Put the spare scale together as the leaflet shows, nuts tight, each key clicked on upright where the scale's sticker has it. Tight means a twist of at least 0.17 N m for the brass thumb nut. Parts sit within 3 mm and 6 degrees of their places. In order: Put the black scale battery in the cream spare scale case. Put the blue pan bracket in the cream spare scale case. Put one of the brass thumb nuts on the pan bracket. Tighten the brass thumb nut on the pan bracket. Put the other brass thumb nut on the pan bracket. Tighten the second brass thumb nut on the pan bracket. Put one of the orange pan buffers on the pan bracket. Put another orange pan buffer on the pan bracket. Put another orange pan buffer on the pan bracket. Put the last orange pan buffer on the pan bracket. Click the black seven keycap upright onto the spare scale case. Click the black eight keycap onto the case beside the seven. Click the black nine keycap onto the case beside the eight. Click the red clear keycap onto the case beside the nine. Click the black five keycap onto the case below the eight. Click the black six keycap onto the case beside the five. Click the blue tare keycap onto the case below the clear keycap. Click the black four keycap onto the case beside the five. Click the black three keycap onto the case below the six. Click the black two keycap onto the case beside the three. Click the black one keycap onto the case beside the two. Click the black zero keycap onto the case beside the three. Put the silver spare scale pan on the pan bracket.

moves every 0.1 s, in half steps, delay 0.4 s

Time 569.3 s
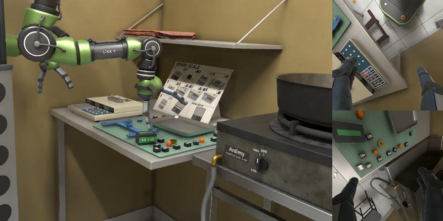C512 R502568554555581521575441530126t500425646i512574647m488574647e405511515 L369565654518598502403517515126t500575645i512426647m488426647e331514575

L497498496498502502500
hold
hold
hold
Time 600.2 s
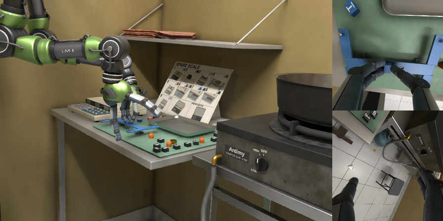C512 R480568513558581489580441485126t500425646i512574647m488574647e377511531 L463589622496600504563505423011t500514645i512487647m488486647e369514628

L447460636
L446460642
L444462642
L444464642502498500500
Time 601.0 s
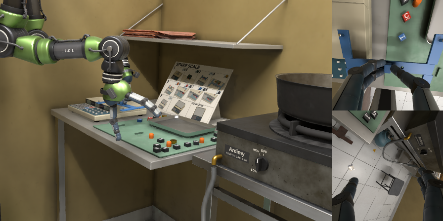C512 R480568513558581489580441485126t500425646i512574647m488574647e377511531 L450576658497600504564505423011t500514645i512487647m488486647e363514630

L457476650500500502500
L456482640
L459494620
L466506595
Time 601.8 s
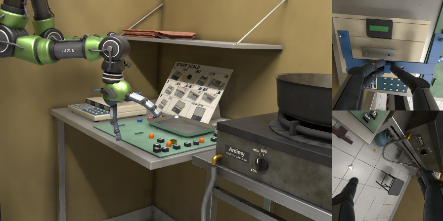C512 R480568513558581489580441485126t500425646i512574647m488574647e377511531 L437570700497600504564505424011t500514645i512487647m488487647e372512645

L498510500
hold
L500502500
L500500500t500490496m500509496
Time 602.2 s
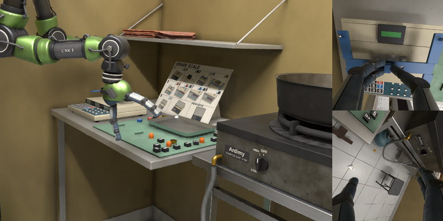C512 R480568513558581489580441485126t500425646i512574647m488574647e377511531 L435573705496600504564505424010t500514645i512487647m488487647e373511648

hold
hold
hold
hold
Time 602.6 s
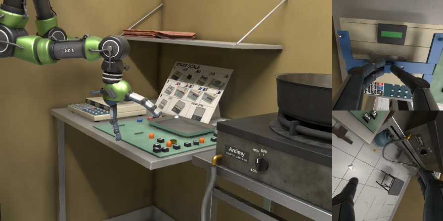C512 R480568513558581489580441485126t500425646i512574647m488574647e377511531 L435574705496600504564506424010t500514645i512487647m488487647e373511648

hold
L499496496
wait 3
L500498498
L502500500500506500500
L506504503500510500500
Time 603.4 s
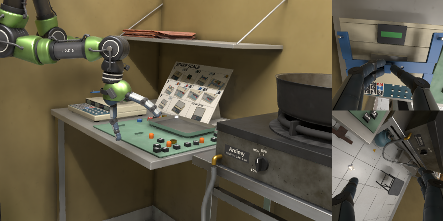C512 R480568513558581489580441485126t500425646i512574647m488574647e377511531 L435574705496600504564506424010t500514645i512487647m488487646e373511648

L505506505500512500500
L504510502
L502512502500506500500
L500512500
L498514500
L498514500
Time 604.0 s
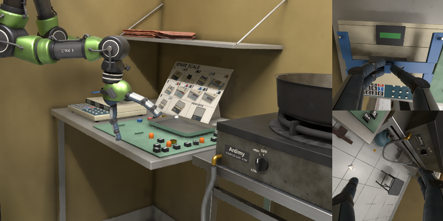C512 R480568513558581489580441485126t500425646i512574647m488574647e377511531 L436575706497600504561506421010t500514645i512487647m488487646e374511649

L498512500
L498508500
hold
hold
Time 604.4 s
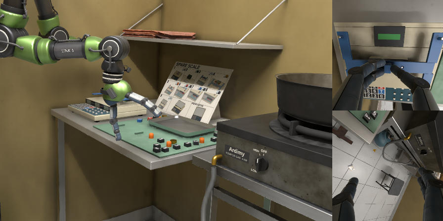C512 R480568513558581489580441485126t500425646i512574647m488574647e377511531 L436578706497600504559506420010t500514645i512487647m488487646e375510650

hold
L498500498t500493498i500507498m500506498
Lt500498499i500502499m500502499
Lt500501500i500499500m500499500
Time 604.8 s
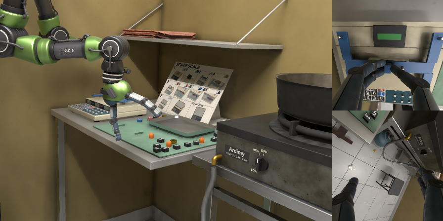C512 R480568513558581489580441485126t500425646i512574647m488574647e377511531 L436579706497600504559506420010t500514645i512487646m488487646e375510650

Lt500502500i500498500m500498500
Lt500503500i500497500m500497500
Lt500505500i500495500m500496500
Lt500508500i500493500m500494500
Lt500509501
Lt500508501i500497500
Lt500506501m500498500
L500496498t500505501
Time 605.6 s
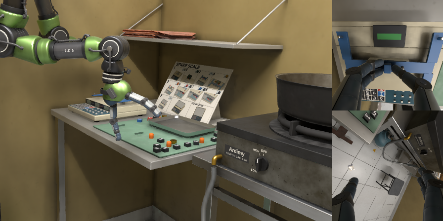C512 R480568513558581489580441485126t500425646i512574647m488574647e377511531 L436579706497600504559506420018t500518645i512482647m488483646e375510650

L500478498
L499462490
L492462467500504500500t500503501
L485474440500508500500t500498500
L478490417500512500500t500496500
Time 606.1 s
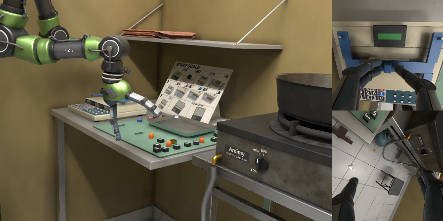C512 R480568513558581489580441485126t500425646i512574647m488574647e377511531 L436579706497600504559505420029t500524645i512478647m488478646e375510650

L476498414500514500500
L480502435
hold
hold
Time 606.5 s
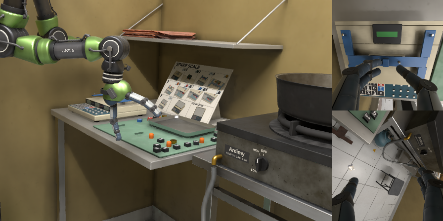C512 R480568513558581489580441485126t500425646i512574647m488574647e377511531 L436575703497600504558506419032t500527646i512478647m488478646e373511647

L499500496
hold
hold
B501499499
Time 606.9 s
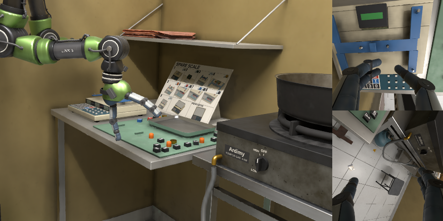C512 R480568513558581489580441485126t500425646i512574647m488574647e377511531 L433574692497600505553506415028t500523646i512478647m488478646e368513639

B504495491
B509487478
B515478463
B520469449
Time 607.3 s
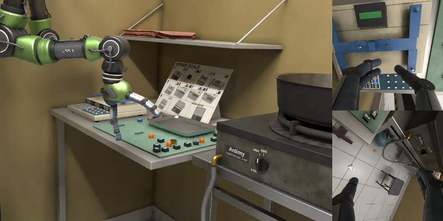C512 R480568513558581489580441485126t500425646i512574647m488574647e377511531 L433575691497600505553506415028t500523646i512478647m488478646e368513639

B524462438
B527457430
B529454425
B529454423
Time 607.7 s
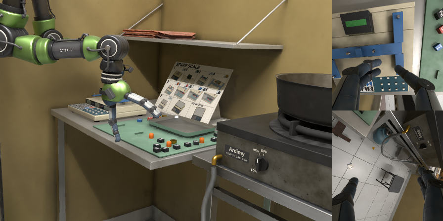C512 R480567504557581486578441481126t500425646i512574647m488574647e380511528 L443575685498600504548505413028t500523646i512478647m488478646e377513636

B527455425
B525459431
B523464440
B519471452
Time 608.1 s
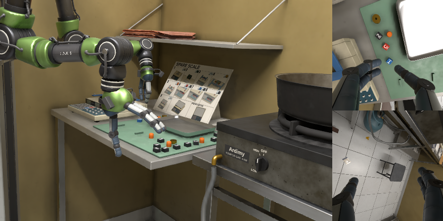C512 R483568470553581475574442466126t500425646i512574647m488574647e388511514 L482575655498600505530506405028t500523646i512478647m488478646e406513620

B514479466
B508489481
hold
hold
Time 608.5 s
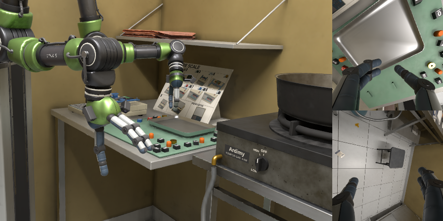C512 R478568436547581465565442452126t500425646i512574647m488574647e393511498 L513575617499600506511506401028t500523646i512478647m488478646e431513599

hold
hold
hold
hold
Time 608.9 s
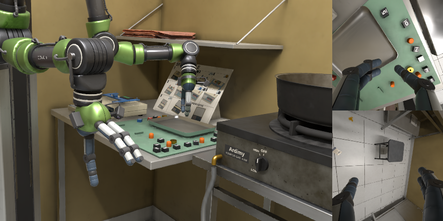C512 R474568425545581462562442447126t500425646i512574647m488574647e393511493 L522575603499600506504506400028t500523646i512478647m488478646e439513590

hold
hold
hold
hold
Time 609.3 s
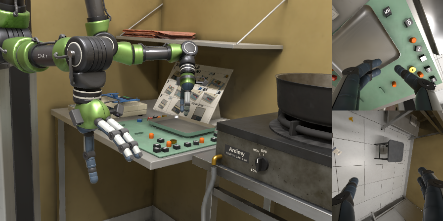C512 R474568426545581462562441448126t500425646i512574647m488574647e394511492 L522575604500600505504505400028t500523646i512478647m488478646e439513591

hold
hold
hold
L489508474498496500500t500503500i500496500m500496500
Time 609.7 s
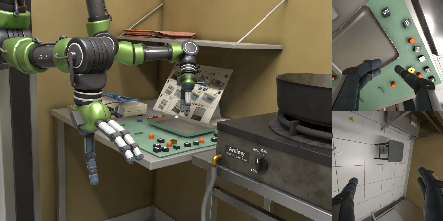C512 R474568425545581462562441448126t500425646i512574647m488574647e394511492 L522575604500600506504506400028t500523646i512478647m488478646e439513590

L476520449498494500500
L458534416496488500500m500497500
L446542397494486499500
L445548394492484499500
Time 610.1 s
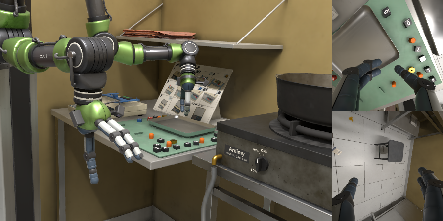C512 R474568426545581462562441448126t500425646i512574647m488574647e394511492 L522575604500600506504506400028t500523646i512478647m488478646e439513590

L450550403492486499500
L463542427494488499500
L472534448
L484524470
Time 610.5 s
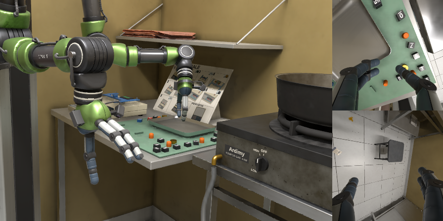C512 R474568426545581462562441448126t500425646i512574647m488574647e394511493 L517579594499600504509504401035t500526646i512475647m488475646e432514587

L490520485
L495514493
hold
L498506500
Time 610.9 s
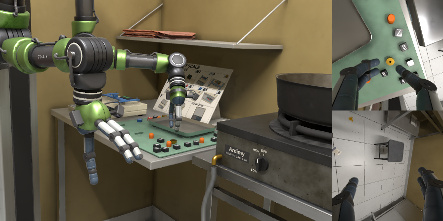C512 R474568425545581462562441448126t500425646i512574647m488574647e394511492 L511586581499600501516501401035t500526646i512474647m488475646e424515585

hold
L498502502
hold
hold
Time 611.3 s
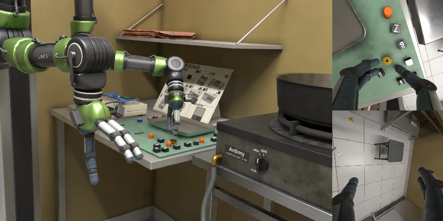C512 R474568426545581462562441448126t500425646i512574647m488574647e394511492 L510589579499600501517501401035t500526646i512474647m488475646e423515585

hold
L498518502498498498500
L498538502
L498546502
L498540502
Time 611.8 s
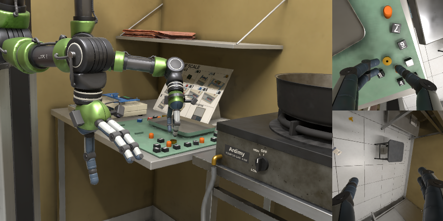C512 R474568426545581462562441448126t500425646i512574647m488574647e394511492 L510589579499600500517501401035t500526646i512474647m488475646e423515585

L498528502
L498518502
L498512500
Lt500495500i500505500m500504500
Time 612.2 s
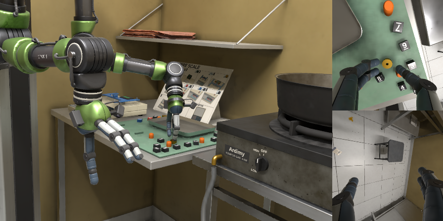C512 R474568426545581462562441448126t500425646i512574647m488574647e394511492 L510595579500600500517500402035t500526646i512474647m488475646e424515585

L498504500t500488500i500512500m500512500
Li500512500
Lt500496499i500503499m500502499
Lt500494497i500505498m500503498
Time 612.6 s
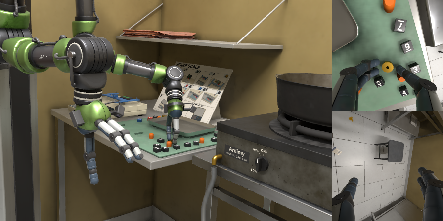C512 R474568426545581462562441448126t500425646i512574647m488574647e394511492 L510598579500600500517500402035t500526646i512474647m488475646e425515585

Lt500491496i500507497m500505498
L498496500m500507499
L498474504i500508497
L495452509500496500500i500509497m500506498
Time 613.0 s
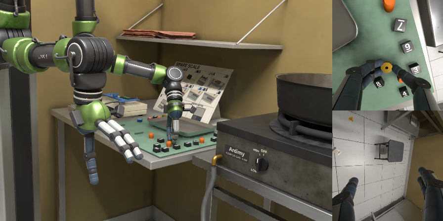C512 R474568426545581462562441448126t500425646i512574647m488574647e394511492 L510598579500600500517500402018t500518646i512482647m488483646e425515585

L482436532500482500500
L462436560500466500500
L441442597500446500500
L422450627500430500500t500491497m500506498
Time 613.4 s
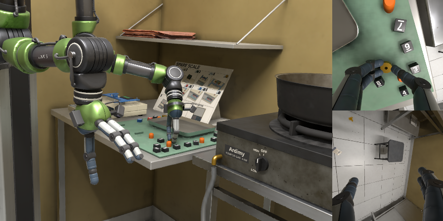C512 R474568426545581462562441448126t500425646i512574647m488574647e394511492 L510596579500600500517500402015t500515645i512483646m488484646e425515585

L411456644500418500500
L404458653500412500500
L402464657502408500500
L402468659502408502500
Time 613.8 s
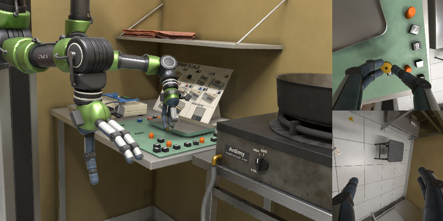C512 R474568426545581462562441448126t500425646i512574647m488574647e394511492 L503586592500600499540499408015t500516645i512483646m488484646e414514582

L399472661502406502500
L399474661502406502500
L397474664502406502500
L397472666502408502500
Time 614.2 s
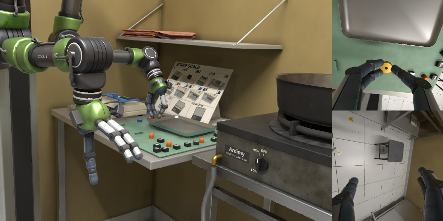C512 R474568426545581462562441448126t500425646i512574647m488574647e394511492 L488580616501600499577498436015t500515645i512483646m488484646e409513572

L398474669502408502500
L398478669502408502500
L400478671502406502500
L400478673504406502500
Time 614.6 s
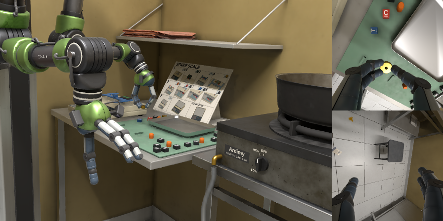C512 R474568426545581462562441448126t500425646i512574647m488574647e394511492 L475577637501600498597498475015t500515645i512483646m488484646e413512568

L398478671502406502500
L396480668502406502500
L399482667502406502500
L405486665502408502500
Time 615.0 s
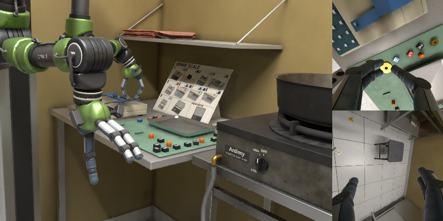C512 R474568426545581462562441448126t500425646i512574647m488574647e394511492 L460573663502600499597499523015t500515645i512483646m488484646e421514574

L412494652502414502500
L423502635502422502500
L438512605504438502500
L456518577504454502500
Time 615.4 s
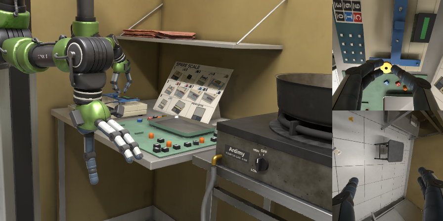C512 R474568426545581462562441448126t500425646i512574647m488574647e394511492 L444570688501600499574500567015t500515645i512483646m488484646e424515588

L472522545504472502500
L485520524502484500500
L493516511
L497512506
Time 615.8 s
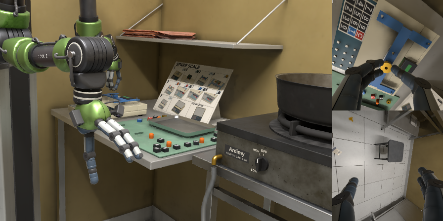C512 R474567426545581462562441448126t500425646i512574647m488574647e394511492 L432571708501600499542500591015t500515645i512483646m488484646e424513605

L500508502
L500506500
hold
hold
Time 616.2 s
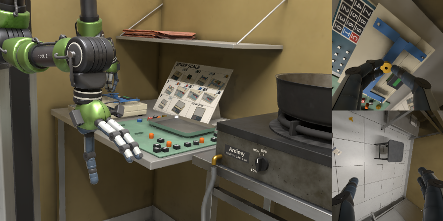C512 R474568426545581462562441448126t500425646i512574647m488574647e394511492 L430574713501600500534500594015t500515645i512483646m488484646e424512610

hold
hold
hold
hold
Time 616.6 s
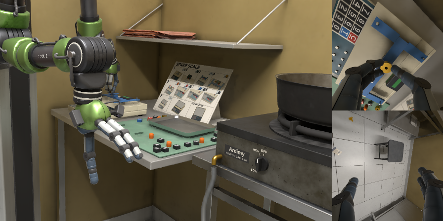C512 R474568426545581462562441448126t500425646i512574647m488574647e394511492 L430576713501600500533499594015t500515645i512483646m488484646e424511610

hold
L500498498
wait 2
L500502498
L500506498t500492498i500509497m500507498
L500510498
L500512498
L500514498
L500512498
hold
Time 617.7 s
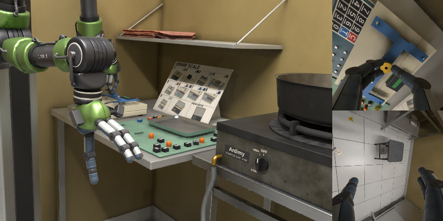C512 R474568426545581462562441448126t500425646i512574647m488574647e394511492 L430577713501600500533500594015t500516645i512484646m488485646e424511610

L498498498
hold
hold
L500494500
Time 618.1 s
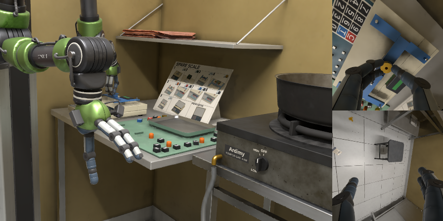C512 R474568426545581462562441448126t500425646i512574647m488574647e394511492 L430578713501600500533499594014t500516645i512484646m488485646e424511610

hold
hold
L500496500500532500500
L500496500500562502500
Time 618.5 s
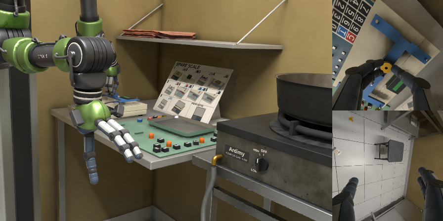C512 R474567426545581462562441448126t500425646i512574647m488574647e394511492 L430578713501600500533500594014t500515645i512483646m488485646e424511610

L500496500500588500500
L500498500502598500500
L500500500502602498500
L500500500500602498500
L500500500500604498500
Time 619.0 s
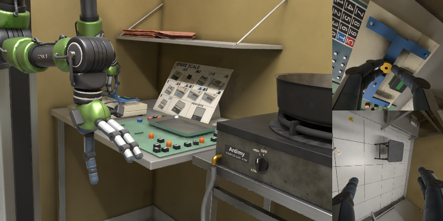C512 R474568426545581462562441448126t500425646i512574647m488574647e394511492 L430578713500600500555501584014t500515645i512484646m488485646e423511612

L500498500500604498500
L500498498500604498500
L500498498500602498500
L500496500500602498500
